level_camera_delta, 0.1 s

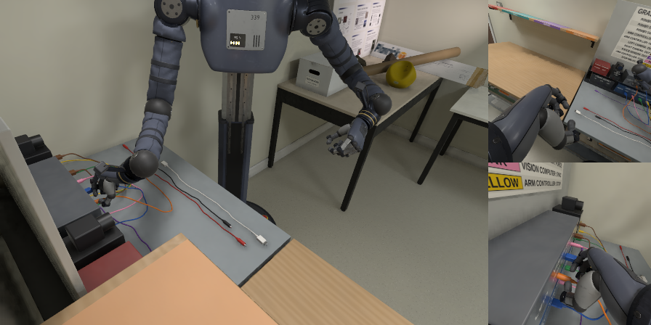R -393 625 628, -40 88 -27, -70 -10 71, 10, tips 18 29 106, 17 65 107, 7 43 74, -10 40 66, -21 39 60. L 291 492 773, -76 65 5, 8 1 100, 13, tips 17 -27 107, 17 -67 108, 6 -44 74, -10 -40 66, -21 -39 60. Base. Camera 786, 4 59 81, 100 -6 0

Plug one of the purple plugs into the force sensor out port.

R512487503499497500501t500499500i500500500m500500500r500500500l501501499 L500500500500500500501t500500500i500500500m500500500r500500500l500500500 B500500500
